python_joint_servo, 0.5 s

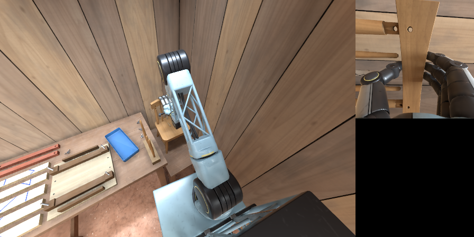R joints -3 48 -9 126 -10 -87 8, 823 -11 507, 99 13 3, -3 0 100, 49, tips 0 -41 175, 30 32 178, 0 32 178, -30 32 178. Torso joints 530. Camera 15 174 1161, 63 -25 -73, -37 -93 0
arm.servo_j([-0.055, 0.843, -0.165, 2.203, -0.176, -1.521, 0.140])
arm.gripper.move(0.049)
arm.move_thumb(0.000, -0.041, 0.175)
arm.move_index(0.030, 0.032, 0.178)
arm.move_middle(0.000, 0.032, 0.178)
arm.move_ring(-0.030, 0.032, 0.178)
torso.move(0.530)

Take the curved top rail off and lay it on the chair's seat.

arm.servo_j([-0.070, 0.710, -0.196, 2.286, -0.241, -1.229, 0.163])
arm.gripper.move(0.034)
arm.move_thumb(0.000, -0.017, 0.169)
arm.move_index(0.030, 0.020, 0.175)
arm.move_middle(0.000, 0.019, 0.175)
arm.move_ring(-0.030, 0.021, 0.175)
